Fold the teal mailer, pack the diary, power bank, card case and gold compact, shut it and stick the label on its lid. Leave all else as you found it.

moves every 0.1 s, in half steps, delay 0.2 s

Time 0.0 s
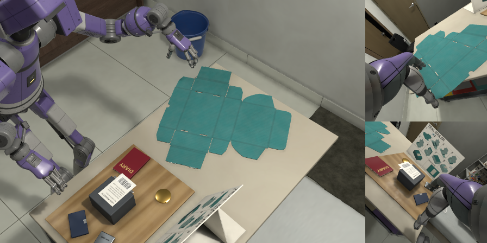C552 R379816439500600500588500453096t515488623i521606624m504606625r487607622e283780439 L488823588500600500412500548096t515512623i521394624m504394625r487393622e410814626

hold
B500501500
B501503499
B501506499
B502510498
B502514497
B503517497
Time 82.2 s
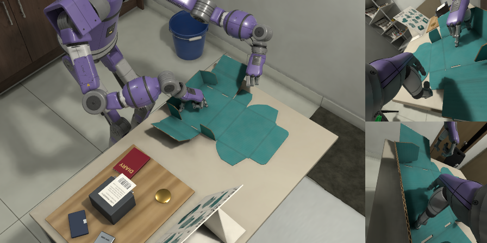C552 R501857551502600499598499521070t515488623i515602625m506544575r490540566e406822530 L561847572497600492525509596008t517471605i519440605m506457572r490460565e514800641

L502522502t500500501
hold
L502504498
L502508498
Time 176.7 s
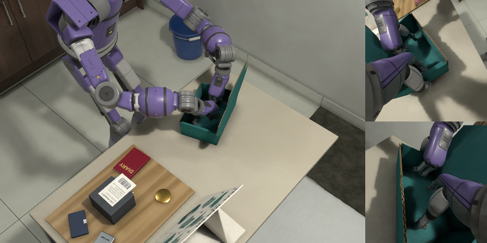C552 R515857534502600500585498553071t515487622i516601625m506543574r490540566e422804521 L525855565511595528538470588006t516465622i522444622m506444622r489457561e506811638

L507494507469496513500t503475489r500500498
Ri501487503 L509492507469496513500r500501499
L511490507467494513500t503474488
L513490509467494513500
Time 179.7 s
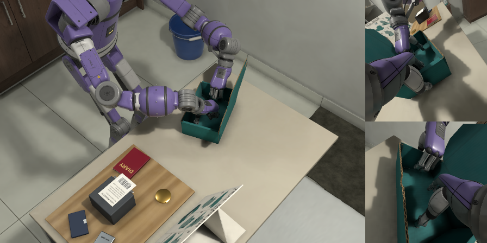C552 R515857535501600499584499554066t515491624i515601625m506543574r490540566e423804522 L525854565498600495538506592013t516471624i522444623m506444622r488448564e502818652

L510516503508492501500t501483495i501498500
Rt505503501 L510518501512494499500
L508518501512494499500t501485496m500499500
L506518500514494499500i500499501
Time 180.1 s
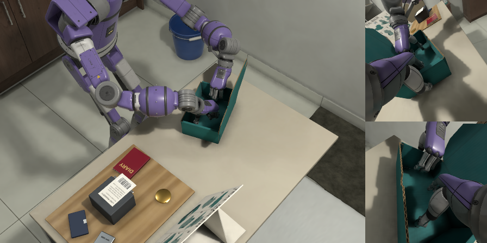C552 R515857535501600499584500554066t515491623i515601625m506543574r490540566e423804522 L525854565501600502537497593014t516470623i523441623m506442623r489451563e503816649

Rt506504501 L506516500510494499500
Rt506503501 L506514500
hold
hold
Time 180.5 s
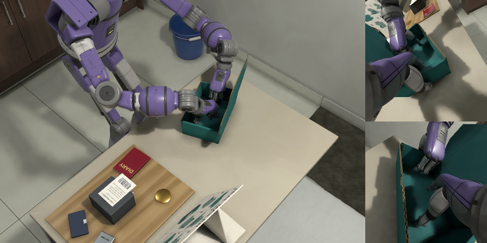C552 R515857535501600499584499554066t515491623i515600625m506543574r490540566e423804522 L525855566505599511535488593013t516469623i523440624m506441623r489453561e504815647

hold
hold
hold
hold
hold
hold
hold
Ri500490502
hold
hold
hold
hold
hold
hold
hold
Rt506503501
hold
hold
Ri501490502
hold
hold
hold
hold
hold
Ri500489502
hold
hold
Rt507503501
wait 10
Rt506503500i501489502
hold
hold
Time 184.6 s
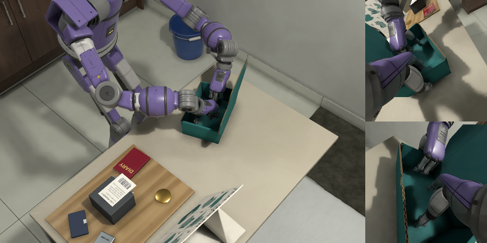C552 R515857535502600499584499554066t515490623i515600625m506543574r490540566e422804522 L525855566505599511535488593014t516469623i523440624m506441623r489453561e504815647

Rt506503501
Rt505503501
Rt503503501
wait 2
Rt504504500
Rt504503500
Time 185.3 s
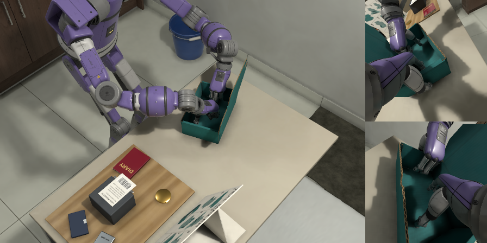C552 R515857535502600499584499554066t515491623i515600625m506543574r490540566e422804522 L525855566505599511535488593014t516469623i523440624m506441623r489453561e504815647

Rt504504501
Ri500488502
Lt500488497m500499500
Lt500495499i500495501m500494502
Lt499506500i501489501m500488502r501504502
Lt499512501i501486501m500486502r501506504
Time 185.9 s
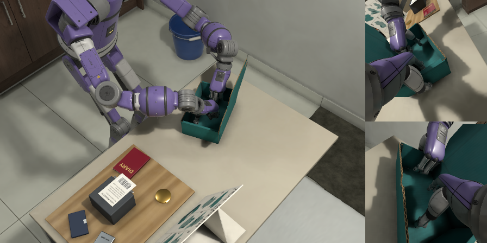C552 R515857535502600499584499554067t515490623i515600625m506543574r490540566e422804522 L525855566505599511535488593014t516469623i523440624m506440623r489453561e504815647

L506510502498498504500t499512501m500490501r501506505
Rt504503500 Lt500508501r500505504
Lt500502500
Lr500505504
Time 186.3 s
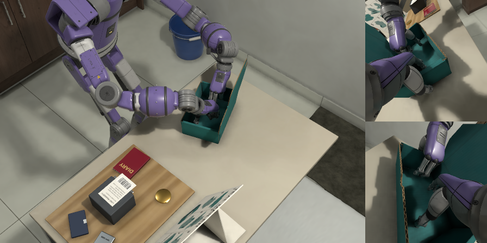C552 R515857535501600499584499554066t515491623i515601625m506543574r490540566e422804521 L525855565504599511535488593041t515481625i524426625m506426625r490457563e504815646

Rt504504501 Lr501505504
Lr501505504
L507500509494498504500r501505504
L509476513483498509500r501504504
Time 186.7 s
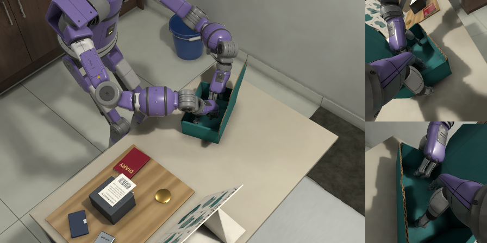C552 R515857535501600499584499554066t515491623i515601625m506543574r490540566e422804521 L525855565504599511536488593042t515482624i524425625m506425625r490458564e504815646

L511448517475498512500r501504503
L513420517475498510500r501504501
L511418517483498507500t500496500i500503500m500504500r500501497
L510434519492500505500t500495500i500499500m500501500r499498497
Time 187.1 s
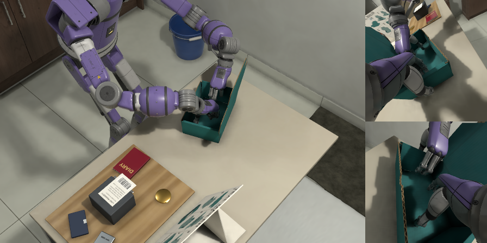C552 R515857535501600499584499554065t516492623i516601625m506543574r490540566e423804522 L526847566500600501537499593042t515482624i524425625m506425625r490461570e505814651

L512458521502500500500t500495500i500499500m500499500
Ri499489502 L509488515506500500500t500496500
L507504507506500500500t500498500i500501500m500502500
Rt503502500 L504508502504500500500t501487497i499508499m500509498r500499498
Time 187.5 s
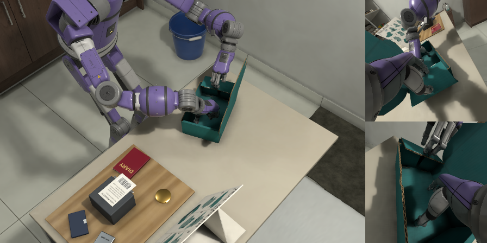C552 R515857535501600499584499554065t516492623i516600625m506543574r490540566e423804522 L527836570498600497536503593037t515477624i524425625m506426625r490460567e508812654

Lt502475492i499514498m500515496r500500497
Rt503503500 Lt503471489i498516497m500516495r500500497
Rt503503501 Lt499511503i501497501m500497502r501500500
Lt498521507i501494502m500493504r500500502
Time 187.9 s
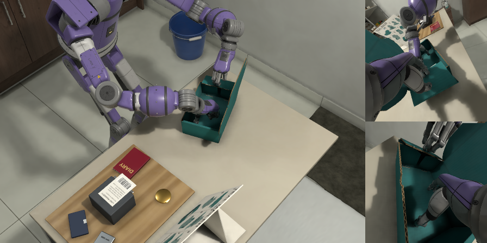C552 R515857535501600499584499554065t516492623i515601625m506543574r490540566e422804521 L528836572499600500536500593006t517458619i523436624m506437622r490460564e508811654

hold
Ri499489502
hold
Rt503503500 L500506496
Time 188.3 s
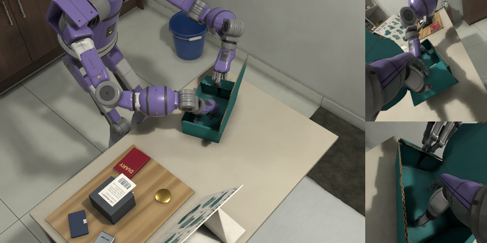C552 R515857535501600499584499554065t516491623i515600625m506543574r490540566e422804522 L528836572499600500536500593024t515472624i524433625m506433625r490460565e508811654

Rt503502500 L500510496
Rt503503500 L502514496
Rt503503501 L502516496
L502520498
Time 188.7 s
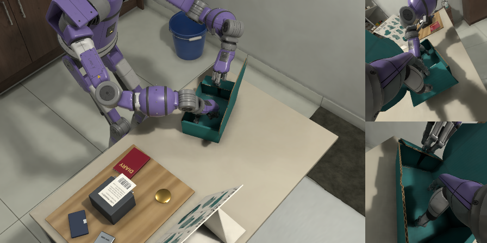C552 R515857535501600499584499554065t516492623i515600625m506543574r490540566e422804522 L528836572499600500536501593026t515474624i524433625m506433625r490460566e508812654

L504526498m500499500
L504532500i500499501
L504536502
L504540504m500497501
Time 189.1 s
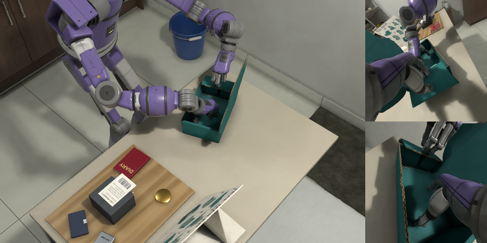C552 R515857535501600499584499554065t515492623i515600625m506543574r490540566e423804522 L527837571499600498536502593025t515474624i524434624m506434625r490460566e507812654

Rt503502500 Li500498502
Li500497502m501496501
Rt504502500i501488502 Li501497503
Li501496503m501496502
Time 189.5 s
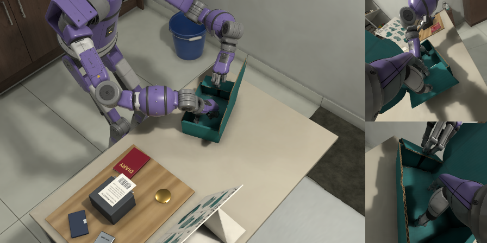C552 R515857535501600499584500554065t515492623i514600625m506543574r490540566e423804522 L527838571498600496536504593025t515474624i523434624m506435624r490460566e507813654

hold
Ri501488503
Lm499499501
Li500496501
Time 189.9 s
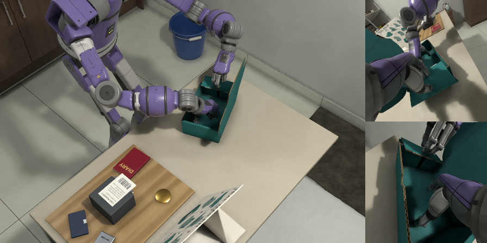C552 R515857535501600499584500554065t515492623i515601625m506543574r490540566e423804522 L527838571498600496536504593026t515474624i524434626m507432626r490460566e507813654

hold
hold
Lm500499500
Li500495501
hold
Lm500500501
hold
hold
Lm500501501
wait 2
Li501495502m500501501
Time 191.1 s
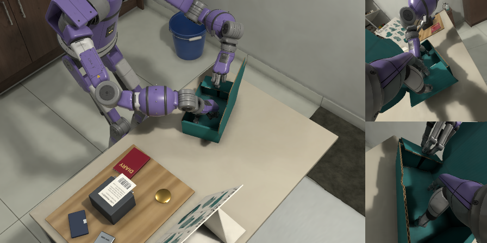C552 R515857535501600499584500554065t516492623i515601625m506543574r490540566e423804522 L527838571498600496537504593026t515474624i524434625m506432625r490460566e507813654

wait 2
Lm500501501
Li500494502
hold
Lm500501501
hold
Li501493502
hold
L504536506t500503500i501490501m500499500
L502522506508498499500i500489501m500498500
L503506508504498502500t500502500
L503498510496496502500t500506500i500485500m500493500
L503494512488492505500t500511500i500481499m500488500
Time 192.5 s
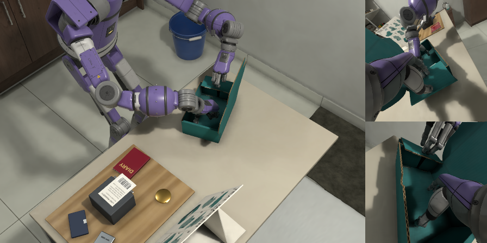C552 R515857535501600499584499554065t516492623i516600625m506543574r490540566e422804521 L528838572498600497536504593032t515477625i523428626m506431626r490460566e507813655

Ri499489502 L505496518481490508500t500514500i500481498m500486500
L508504523473488508500t500502500i500503500m500498500
L508510521469488509500t500503500i500507500m500498500
L507514517467486509500t500505500i500504500m500495500
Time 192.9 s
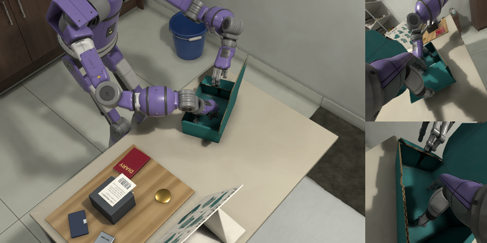C552 R515857535501600499584499554065t516492623i516600625m506543574r490540566e422804521 L528836575494598482529519594060t515488625i524409625m506418626r490460566e503817664

L507518511467488509500t500507500
L505518508467488509500
L502520504465488509500
Ri499489502 L500520502464490507500t500497500i500504500m500504500
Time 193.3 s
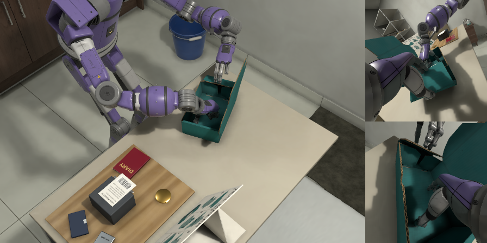C552 R515857535501600499584499554065t516492623i516600625m506543574r490540566e422804521 L529839578491590457518544588065t515493625i524413625m506413626r490460566e494824672

L500518498470490506500t500495500i500506500m500505500
L497516492474492506500m500505500
L495510486480494504500t501500500i500500501m500501500
L495504482488496503500t501493500i500502500m500503499r500500499
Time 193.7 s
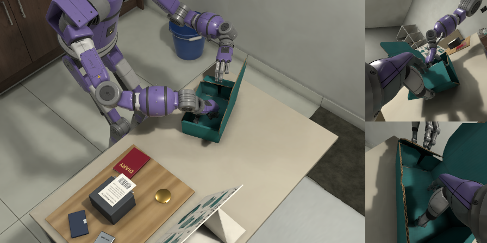C552 R515857535501600499584499554065t516492623i515600625m506543574r490540566e422804521 L528841577491577437510564576057t515490625i524418625m506418626r490460566e484830673

L492502477494500500500t501491500i500505500m500505499r500500497
L492502471500504500500t500490499i500506499m500505499
L493502468508508499500t500489498i500507499m500506499r500499497
L496504470512510499500t500503500i500501500m500501501r500500503
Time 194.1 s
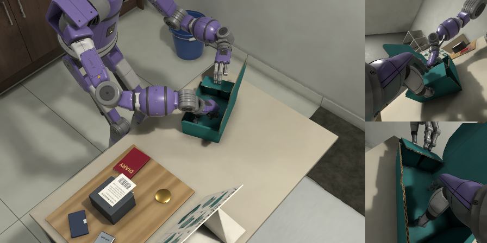C552 R515857535501600499584499554065t516492623i515600625m506543574r490540566e422804521 L527841573491573432509569572047t515484625i524422625m506422625r490460564e482832670

L496508472518512497500t500499500i500500501m500500501r500500503
L496510474522512496500t499503501r500500503
L498510478528512494500r500500501
L499514482531512491500i500503500m500504500
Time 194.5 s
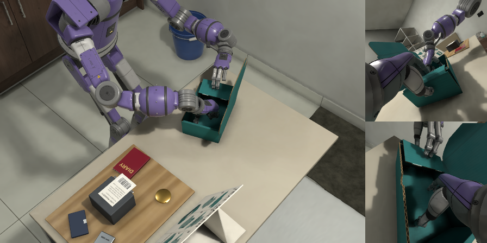C552 R515857535501600499584499554065t516492623i515600625m506543574r490540566e422804521 L525842568487581443517559579043t515482624i524424626m506424625r490459565e489829665

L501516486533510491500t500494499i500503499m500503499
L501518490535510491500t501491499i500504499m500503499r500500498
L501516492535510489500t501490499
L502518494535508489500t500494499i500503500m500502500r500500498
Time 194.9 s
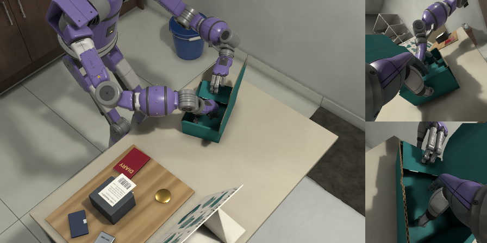C552 R515857535501600499584499554065t516492623i515600625m506543574r490540566e422804521 L525845566488592462525540588040t515482624i524427625m506427625r490460566e495825662

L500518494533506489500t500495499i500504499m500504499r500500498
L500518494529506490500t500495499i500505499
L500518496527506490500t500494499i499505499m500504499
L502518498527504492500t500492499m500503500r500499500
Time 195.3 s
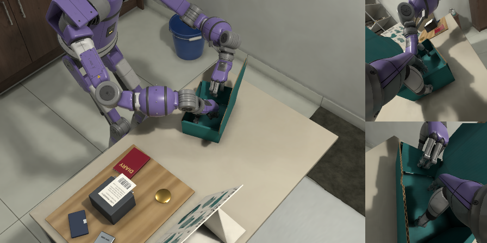C552 R515857535501600499584499554065t517492623i514599625m506543574r490540566e422804521 L525848566495599487533514593030t515475623i524431624m506430624r490459562e501819656

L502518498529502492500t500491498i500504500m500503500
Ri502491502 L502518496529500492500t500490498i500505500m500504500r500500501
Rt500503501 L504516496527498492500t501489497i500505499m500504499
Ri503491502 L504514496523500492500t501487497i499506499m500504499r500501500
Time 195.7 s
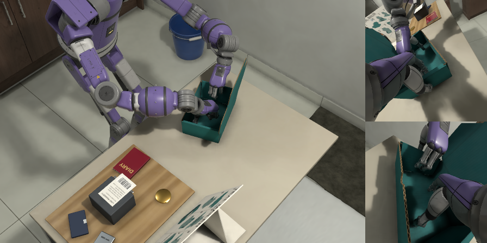C552 R514857534502600499585499553065t518491623i513598626m506543574r490540566e422804521 L524850566503600508536492593024t515472623i523434624m506434624r490458560e505815649

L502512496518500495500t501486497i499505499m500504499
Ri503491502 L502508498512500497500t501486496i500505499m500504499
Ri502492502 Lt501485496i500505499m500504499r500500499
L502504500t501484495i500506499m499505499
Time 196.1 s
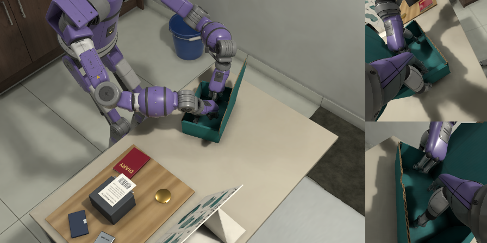C552 R515857535502600500585498553066t518490623i515598626m506543574r490540566e422804521 L525852567509596525535473590014t515468623i523439624m506439623r490458560e506811642

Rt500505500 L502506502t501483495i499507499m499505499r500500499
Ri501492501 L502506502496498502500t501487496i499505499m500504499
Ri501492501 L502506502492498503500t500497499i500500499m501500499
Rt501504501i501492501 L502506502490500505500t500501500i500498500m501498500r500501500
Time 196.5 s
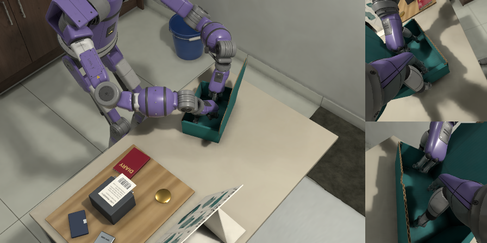C552 R514857534502600500585499553067t517490622i516599626m506543574r490540566e422804521 L525852567508597525535474590011t515467623i523441624m506441623r489457559e506812643

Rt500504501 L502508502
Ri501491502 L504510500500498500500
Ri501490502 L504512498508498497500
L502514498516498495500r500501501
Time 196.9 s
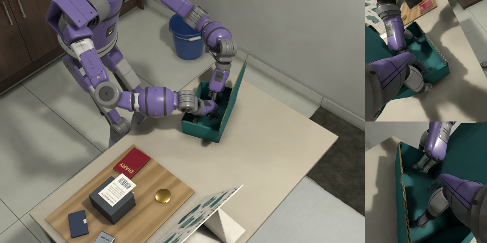C552 R515857534502600500585499553067t518489622i516599625m506543574r490540566e422804521 L525853567507598521536478591016t515470624i523439624m507439622r489457559e506812644

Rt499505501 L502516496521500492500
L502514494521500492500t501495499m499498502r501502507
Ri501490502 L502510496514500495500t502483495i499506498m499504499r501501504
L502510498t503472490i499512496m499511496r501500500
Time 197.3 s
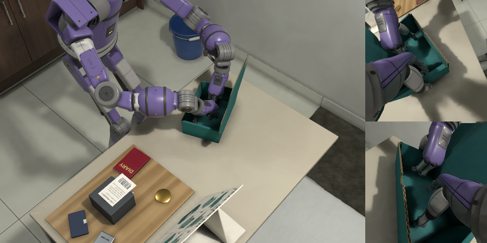C552 R514857535502600500585499553067t517489623i515599625m506543574r490540566e422804521 L525854567512593534533464587018t515471624i523438624m507438623r490459561e506810638

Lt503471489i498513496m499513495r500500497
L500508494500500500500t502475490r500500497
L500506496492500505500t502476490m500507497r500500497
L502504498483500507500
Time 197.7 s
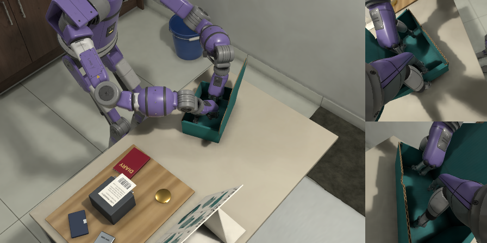C552 R514857535502600500585498553067t517489623i515599625m506543574r490540566e422804521 L525855568513593536533462586007t515465622i522444623m505443622r490459561e506810638

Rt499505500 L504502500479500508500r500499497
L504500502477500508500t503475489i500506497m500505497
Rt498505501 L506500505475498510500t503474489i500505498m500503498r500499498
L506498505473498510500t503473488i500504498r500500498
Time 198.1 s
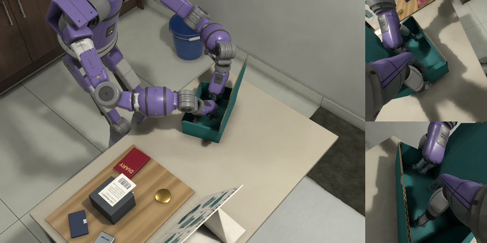C552 R514857534502600500585499553067t517489622i515600625m506543574r490540566e422804521 L525855567508597523535476590005t515466623i522446622m506446621r490456560e506813644

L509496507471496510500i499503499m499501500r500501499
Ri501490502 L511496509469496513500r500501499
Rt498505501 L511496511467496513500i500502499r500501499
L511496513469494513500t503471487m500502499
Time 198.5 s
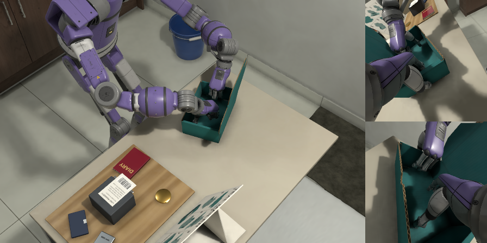C552 R515857535502600500585498553067t517489623i515599625m506543574r490540566e422804521 L525854567502600509537491592005t515467623i522447622m506447620r489452562e505815648

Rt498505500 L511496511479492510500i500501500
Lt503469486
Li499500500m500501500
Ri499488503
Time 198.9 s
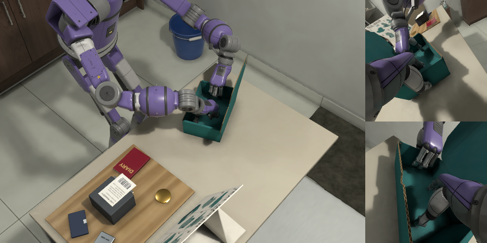C552 R515857535501600499584499554066t516491623i516601625m506543574r490540566e422804522 L524853568498600497538504592006t514468624i522447622m505448620r488448564e503817654

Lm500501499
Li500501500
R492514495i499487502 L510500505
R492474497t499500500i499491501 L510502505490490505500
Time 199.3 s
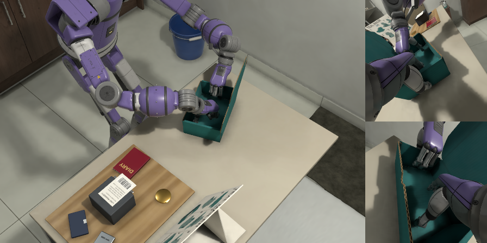C552 R515857535501600499584500554065t516492623i516601625m506543574r490540566e423803521 L524853568498600497538504592006t514468624i522447622m505448620r488448564e503817654

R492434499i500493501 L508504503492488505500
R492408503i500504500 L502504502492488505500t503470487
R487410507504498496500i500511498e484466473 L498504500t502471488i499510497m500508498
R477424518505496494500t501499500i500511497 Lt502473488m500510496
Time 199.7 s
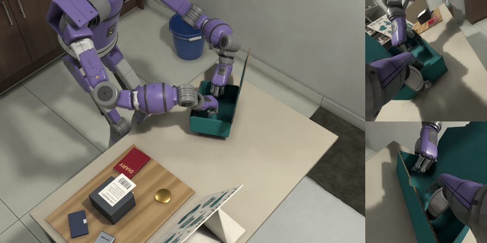C552 R513848535500600499584500554060t515493623i515593627m506543574r490540566e421801519 L526854569497600496534505594005t515464623i522443624m506445621r489452562e503818655

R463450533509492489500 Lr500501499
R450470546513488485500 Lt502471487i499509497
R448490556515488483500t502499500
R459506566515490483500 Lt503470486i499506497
